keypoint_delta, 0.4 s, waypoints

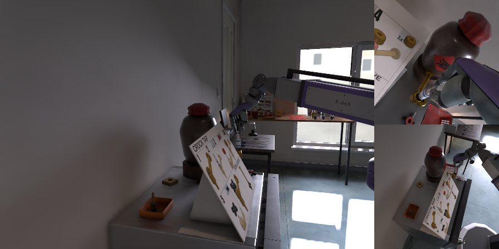R 223 233 1171, 8 100 -3, -95 8 30, 0, tips 16 45 121, 16 63 122, 7 34 72, -8 29 64, -17 31 56. Base. Camera 1324, 0 16 99, 100 2 0

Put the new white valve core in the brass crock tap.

R514520500481502501481499500t501509496i501491498m500499498r500500499l501500501
